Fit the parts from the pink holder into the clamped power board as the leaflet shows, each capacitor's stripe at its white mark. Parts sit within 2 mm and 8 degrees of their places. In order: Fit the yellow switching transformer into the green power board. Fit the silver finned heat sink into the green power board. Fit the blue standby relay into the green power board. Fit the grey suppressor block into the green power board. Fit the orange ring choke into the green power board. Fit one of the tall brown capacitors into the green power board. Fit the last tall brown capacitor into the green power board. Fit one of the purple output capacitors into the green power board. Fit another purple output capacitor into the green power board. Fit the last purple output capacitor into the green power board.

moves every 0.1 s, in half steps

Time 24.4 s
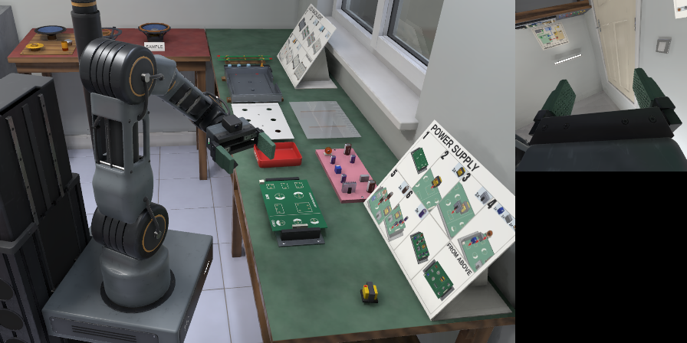C531 R502622459554513417584498554094e443567438

hold
B500500502
B500500506
B500500512
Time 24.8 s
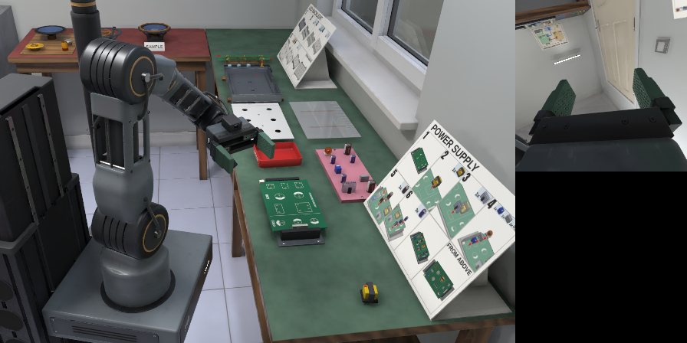C531 R502622459555513417583498555094e443567438

B500500519
B500500526
B499500531
B499500536
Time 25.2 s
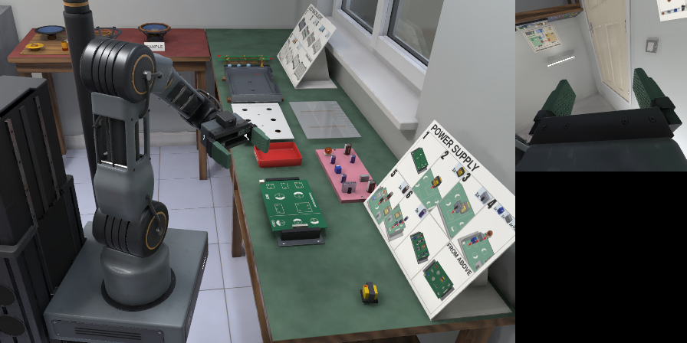C531 R500622464560513421580498561094e443567439

B499500541
B500500547
B500500552
B499500557
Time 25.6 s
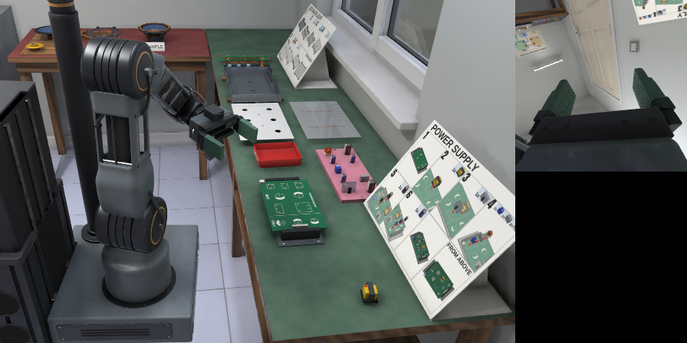C531 R495622474571513430570498571094e442567441

R498500501 B499500561
B499500565
B499500568
R500500500 B499500572
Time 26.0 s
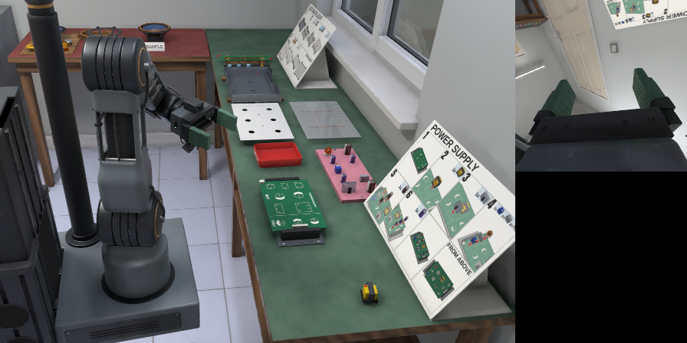C531 R485622487583513446555498583094e440567444

B499500576
B499500578
B499500581
B499500582
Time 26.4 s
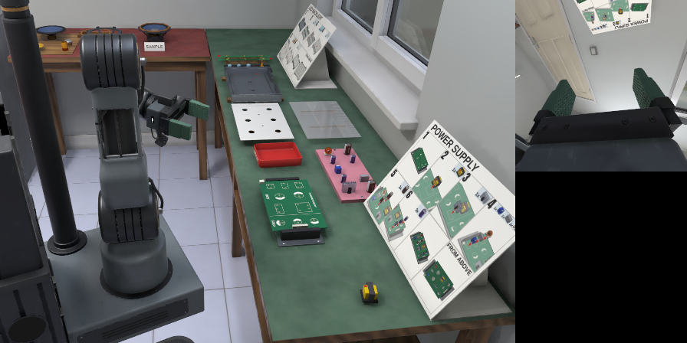C531 R469622501594513469531498595094e438567447

B499500584
B499500585
B499500586
B499500585
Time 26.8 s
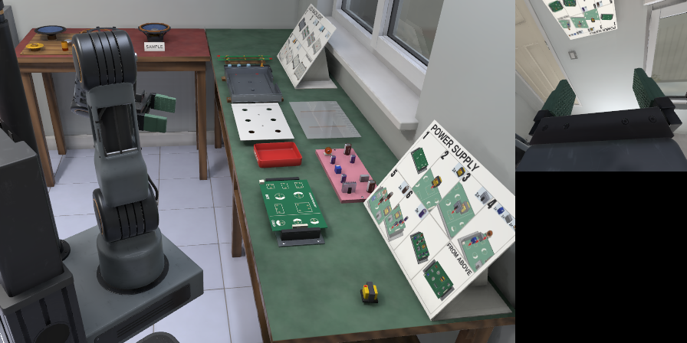C531 R451622510599513494506498600094e434567450

B499500586
B498500585
B498500583
B499500581
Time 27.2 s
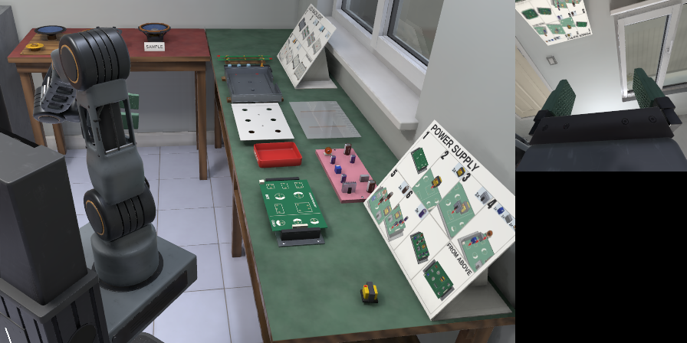C531 R431622514597513520480498598094e430567451

B499500579
B499500577
B499500574
B499500571
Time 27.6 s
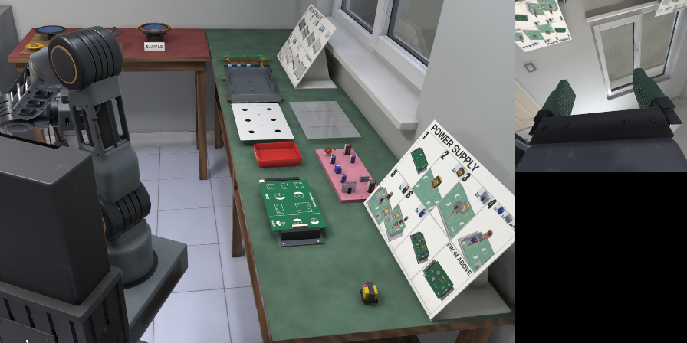C531 R412622513590513542458498591094e426567452

B499500567
B499500563
B499500558
B499500553
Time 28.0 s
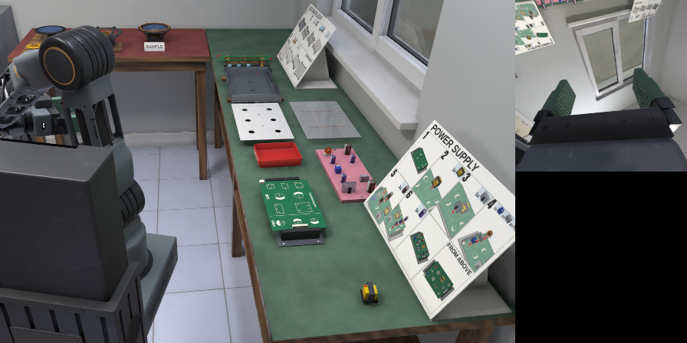C531 R399622509582513556444498583094e422567451

B500500548
B500500543
B499500538
B499500532
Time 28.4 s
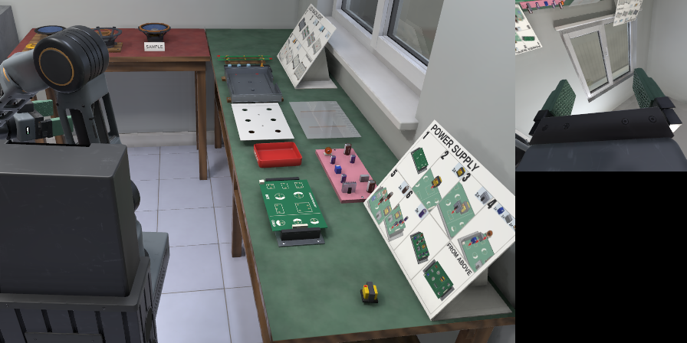C531 R390622505573513567433498574094e420567451

B500500526
R501500502 B500500520
B500500515
B500500509
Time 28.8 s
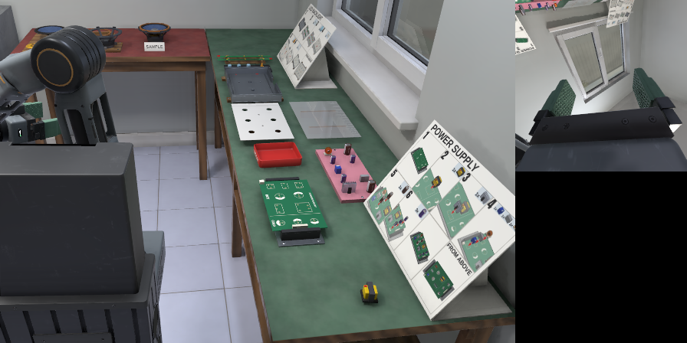C531 R385622502569513572428498569094e419567450

R501500502 B502500504
B510500508
B524500518
B538501529
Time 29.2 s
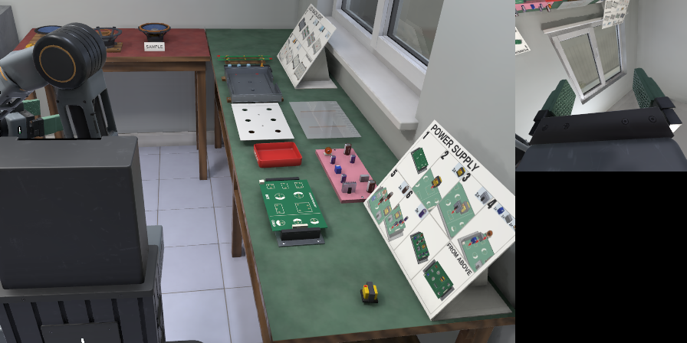C531 R382622508566513574425498567094e418567455

B549502538
B555502543
B557502543
B556502542
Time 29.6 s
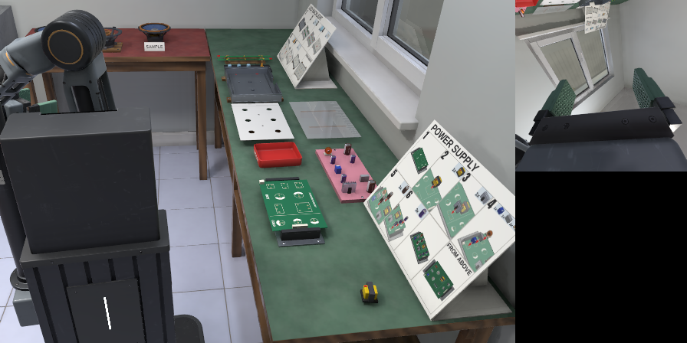C531 R370622526556513582417498556094e413567477

B550502538
B539501529
B525500518
hold
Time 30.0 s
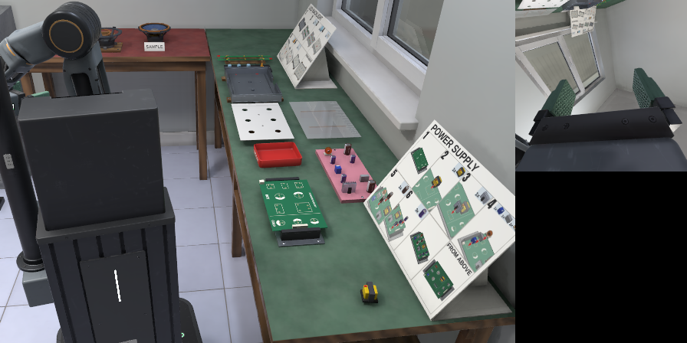C531 R362622536549513586413498550094e407567493

B503500497
B502500487
B505500477
R501500502 B507500467
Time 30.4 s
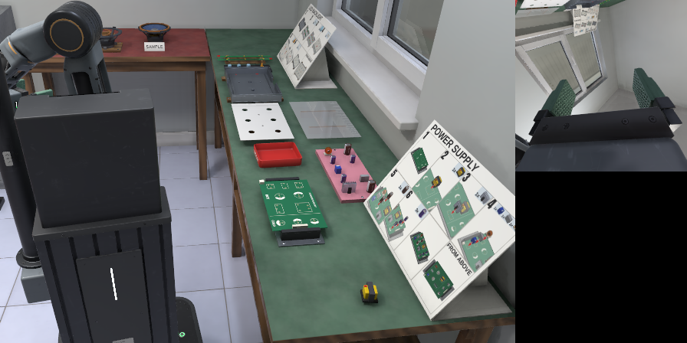C531 R363622539552513584415498553094e407567495

R503500501 B508500459
B510500451
B512499444
B514499438
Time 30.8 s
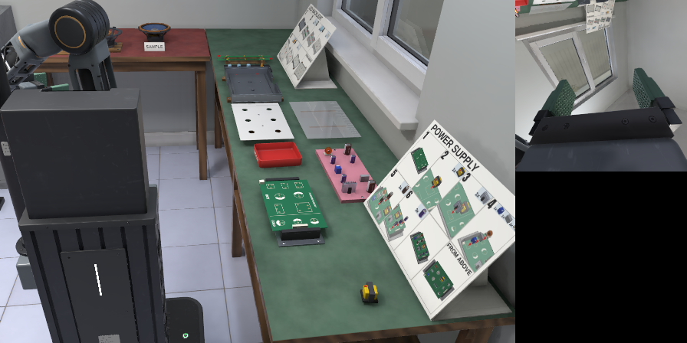C531 R373622552565513574425498566094e409567500

B516499432
B517499428
R501500502 B517499424
B517499421
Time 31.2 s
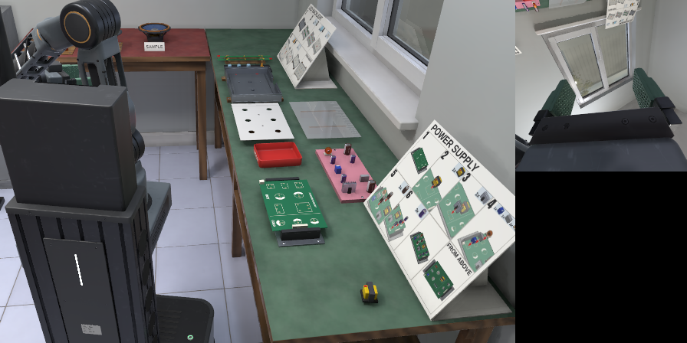C531 R387622565578513561439498579094e412567509

B518499419
B519499419
B518499419
B518499420
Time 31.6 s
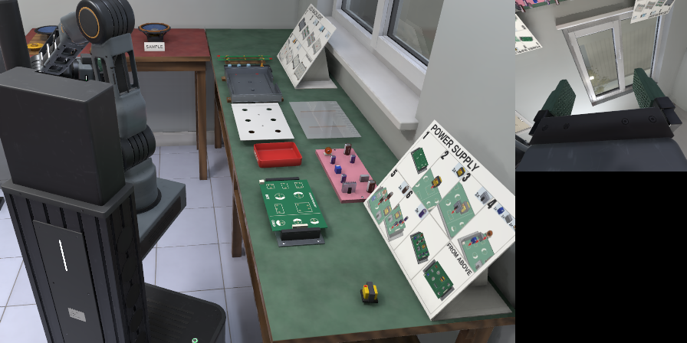C531 R410622579592513537463498593094e418567516

B517499424
B516499427
B515499431
B514499438
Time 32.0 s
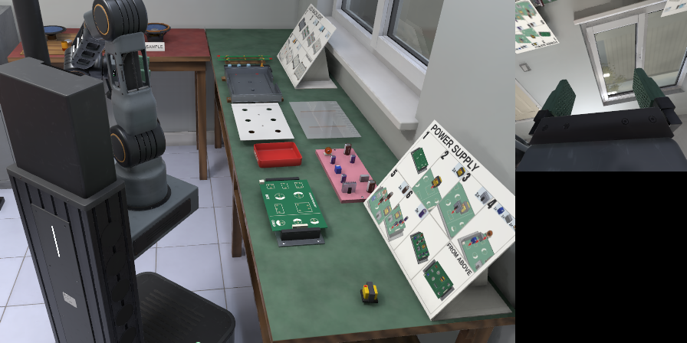C531 R428622585597513519482498598094e425567522

B513499445
B511499453
B509499461
B507499470
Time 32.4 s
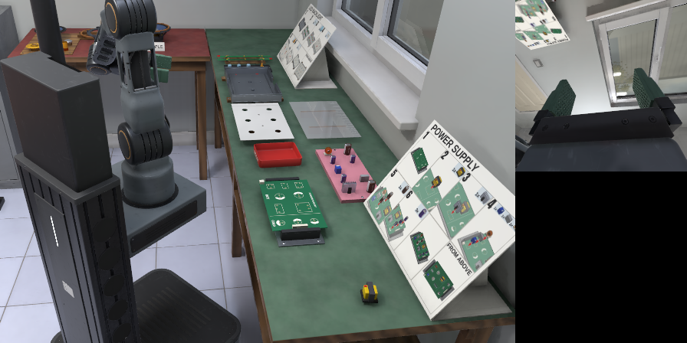C531 R444622586599513503498498600094e430567525

B505500479
R497500499 B503500489
hold
hold
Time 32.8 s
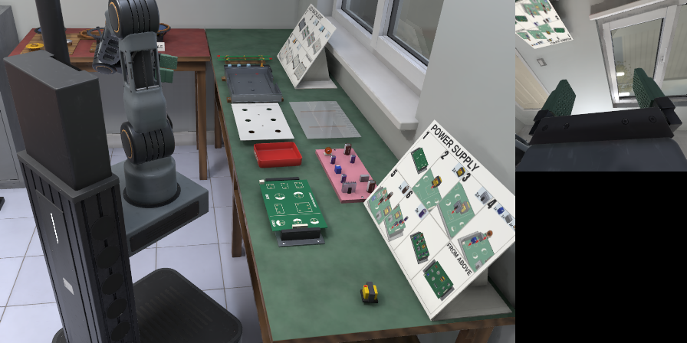C531 R446622587599513500501498600094e432567526

B500500500
hold
R504502501501502502500
R509502501501506502500
R514504504499508504500
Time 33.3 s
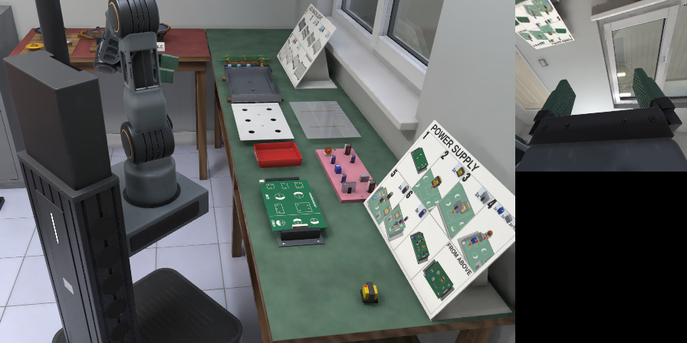C531 R447622587599514498503497600094e432567526

R518506504499510504500
R522508503500514506500
R527508503501518508500
R533510503501520510500
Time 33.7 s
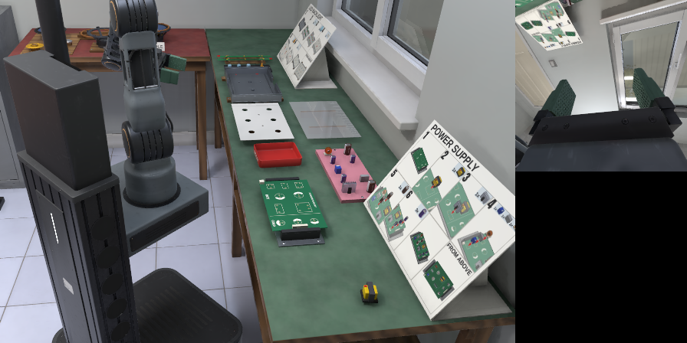C531 R452624587597519487513498599094e431567528

R537512504501522510500
R544514504502526512500
R549516502505528513500
R552516498507530513500
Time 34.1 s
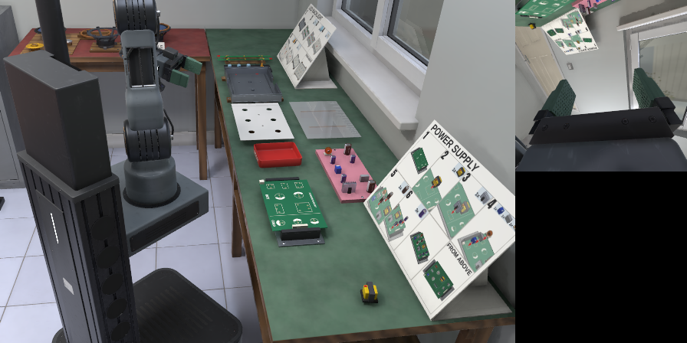C531 R462627588591528469533497594094e432567532

R556518497507532513500
R564520494507534514500
R569520490510538516500
R572520487512540515500
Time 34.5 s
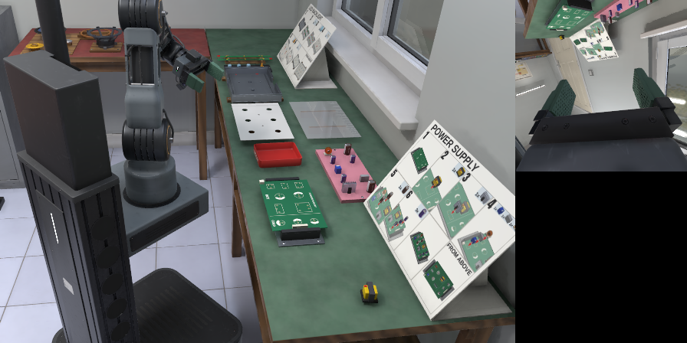C531 R474631586579538451554497584094e435568538

R577522483514540514500
R582524475515542514500
R587524469517542513500
R589524464519544510500
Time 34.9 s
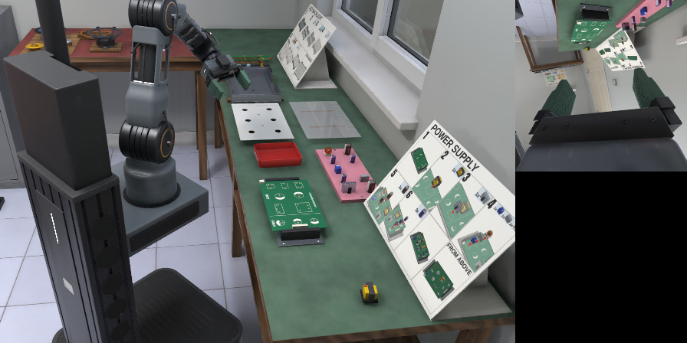C531 R494637580552553433581496559094e442570543

R590524455519546510500
R593526446520546508500
R594526437523546505500
R593524429525548504500
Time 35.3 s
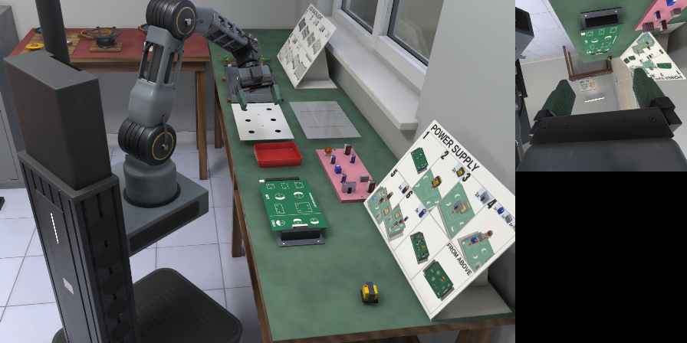C531 R513642568523566429596494526094e452572545

R591524421524548502500
R590524413523548498500
R587526405524548496500
R584530402528546494500
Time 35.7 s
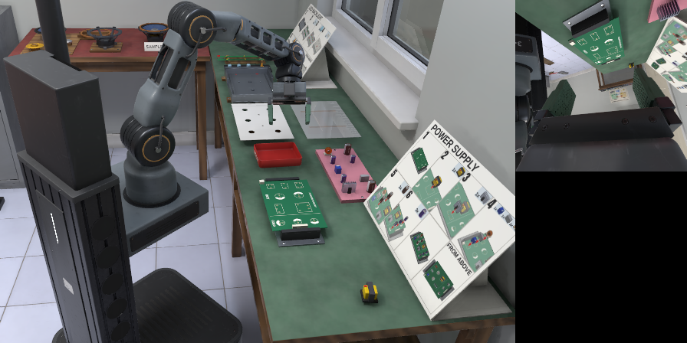C531 R533648549498579438599493488094e465575541

R584538402531546493500
R585544404535546490500
R583548400538548487500
R581544393536548483500
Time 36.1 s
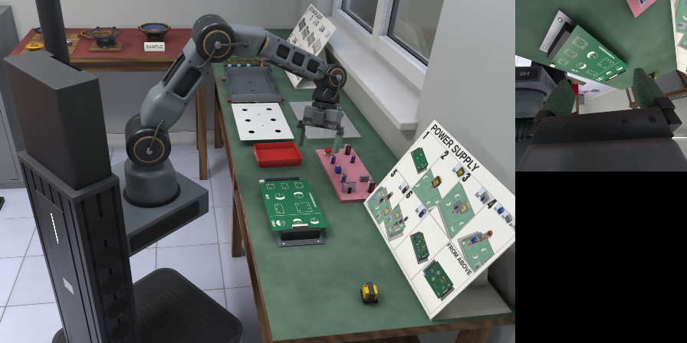C531 R550657527486592464587494451094e479581531

R576538386532546478500
R567534378528546477500
R559530373525546476500
R551528369523544475500
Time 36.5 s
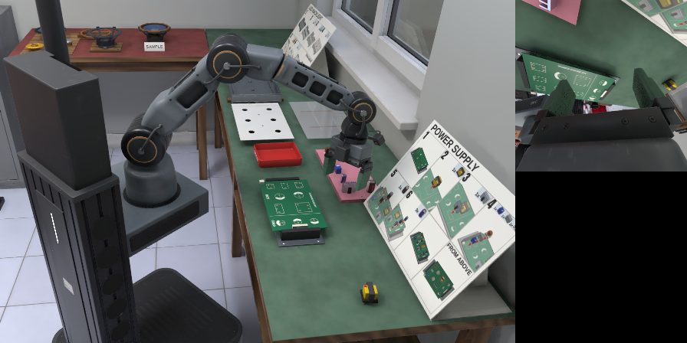C531 R563664503492599487566496425094e488588516

R542522368518542474500
R533518367516540473500
R522516371512538474500
R513514376511534477500
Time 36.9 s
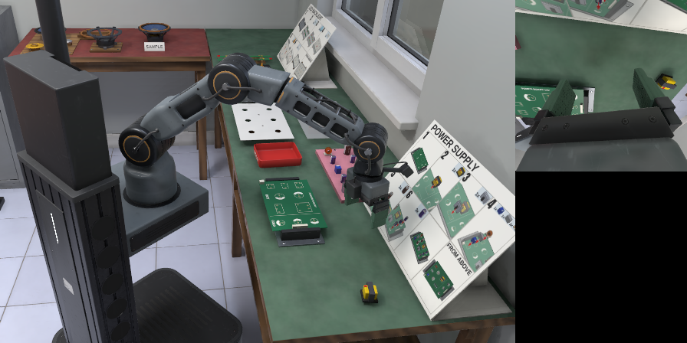C531 R571669474509600500539497408094e490594501

R507512383510532480500
R502510391506530481500
R497506403504526482500
R493504415503522484500
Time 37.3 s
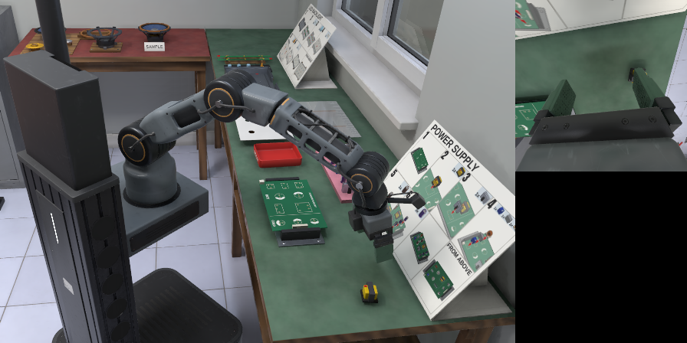C531 R571672447526597502513499401094e489599489

R492504429502520489500
R492504441503516490500
R493502456501512491500
R494502472501508496500
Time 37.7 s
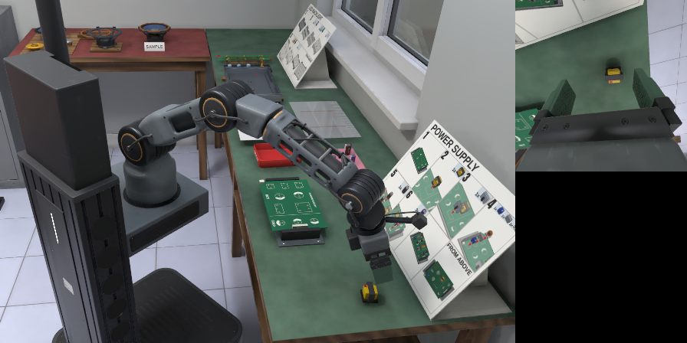C531 R569673434533594501502500400094e487602483

R497500486
hold
R500500500499500498500
hold
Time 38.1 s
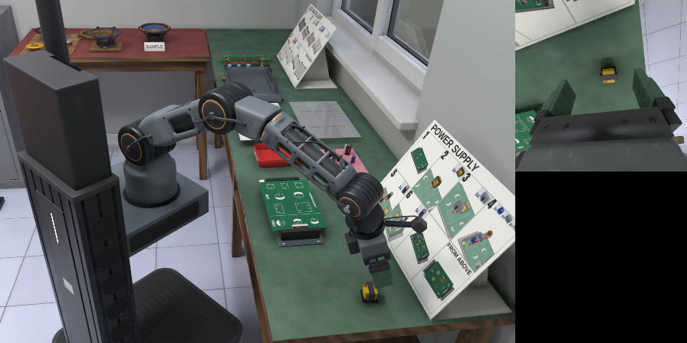C531 R568673432535594500499500400094e487602483

hold
R500498500500500500464
hold
hold
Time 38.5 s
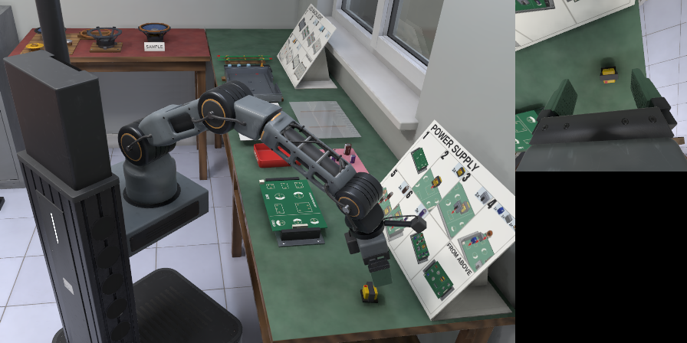C531 R568673432535594500499500400083e487602483

hold
hold
hold
hold
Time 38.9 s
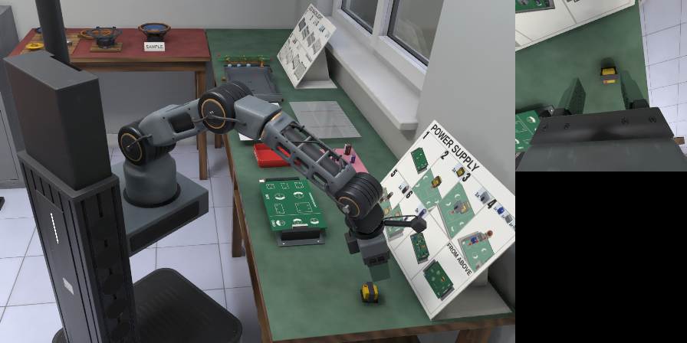C531 R568673432535594500499500400058e487602483

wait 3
R501508496500504500500
R500518489500506500500
R499528485498508501500
R500534487498508501500
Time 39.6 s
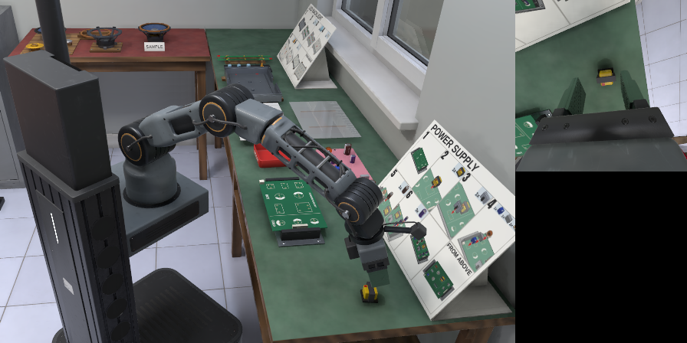C531 R568676430535594498495500400058e487604482

R499536492500506500500
R501536496
R499536498
R500532500
